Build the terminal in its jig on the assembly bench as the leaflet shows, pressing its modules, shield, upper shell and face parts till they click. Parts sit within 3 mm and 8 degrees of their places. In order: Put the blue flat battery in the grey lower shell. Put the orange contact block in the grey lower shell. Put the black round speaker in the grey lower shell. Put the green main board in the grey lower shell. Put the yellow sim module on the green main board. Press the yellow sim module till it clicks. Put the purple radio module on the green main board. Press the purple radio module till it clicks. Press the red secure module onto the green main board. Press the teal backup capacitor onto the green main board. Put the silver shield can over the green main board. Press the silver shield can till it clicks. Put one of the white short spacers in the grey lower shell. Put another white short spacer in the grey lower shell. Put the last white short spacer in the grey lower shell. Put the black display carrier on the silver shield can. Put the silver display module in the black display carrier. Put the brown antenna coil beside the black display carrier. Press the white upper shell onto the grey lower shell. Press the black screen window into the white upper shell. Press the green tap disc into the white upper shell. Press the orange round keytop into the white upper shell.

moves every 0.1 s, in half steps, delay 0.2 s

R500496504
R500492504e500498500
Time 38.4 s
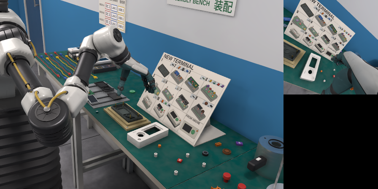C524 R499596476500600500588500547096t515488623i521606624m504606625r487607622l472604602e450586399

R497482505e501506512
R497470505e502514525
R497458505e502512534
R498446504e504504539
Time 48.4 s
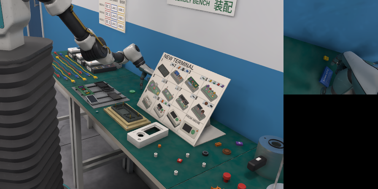C524 R518646605500598479600500502047t515504625i515589625m506544574r490540566l479539559e451579548

R506522477
R502522486
R499514493
R499504497t500503500i500495500
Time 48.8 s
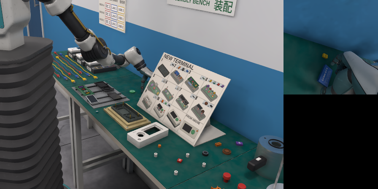C524 R520650601500598479600500500047t515504625i515589625m506544574r490540566l479539559e451580546

R498498499
R498498499i500495500
Rt500502500i500495500
Rt500502500i500495500
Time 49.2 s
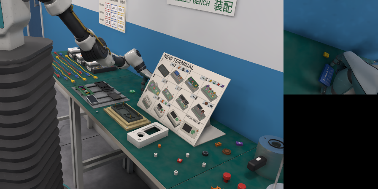C524 R520652601500598479600500500043t515506625i515585625m506544574r490540566l479539559e451580547

Ri500495500
Rt500502500i500495500
Rt500503500i500495500
Ri500495500
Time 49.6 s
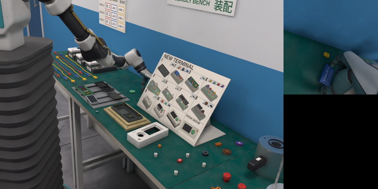C524 R520652601500598479600500500038t515508625i515580625m506544574r490540566l479539559e451579547

Rt500500499i500498500
R496492498t500506500i500493499m500500498r500500499l500500499
R496484498t501512499i501488498m500500497r500500497l500500497
R493462501500496500500t501514499i501486497m500500497
R486444507500488500500t501516498i502485497m500500497r500500497
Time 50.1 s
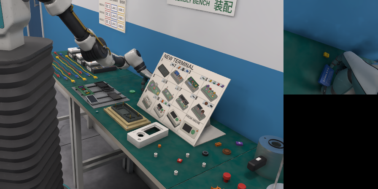C524 R520652601500598479600500500037t515509624i515577626m506544574r490540566l479539559e451580547

R455450521500460500500i501485498m500500497r500500497l501501498
R423466537500430500500m500500497l501501498
R402480545500412500500m500500497r500500497l500501498
R399484548500408500500
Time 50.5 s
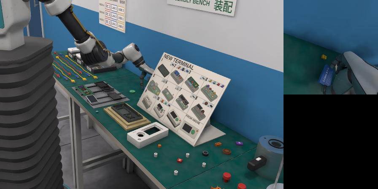C524 R516644603502598480599500512035t515510624i515576625m506544570r490540562l479540556e451583540

R398488550500406500500t500515499i502484497m500500497r500501497l500500498
R401488549500406500500
R401490549501406503500m500500497r500501498l500501498
R401488549501406503500
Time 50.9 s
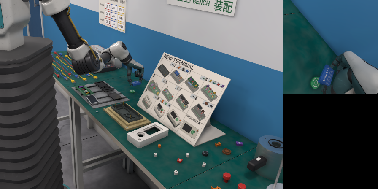C524 R497640613515598484573500569034t515511624i514576626m506544566r490540559l479541554e445589528

R400488551502406501500m500501498r499501498l500501498
R400488551502406501500
R402488550501406503500
R407486550501410503500r500502499
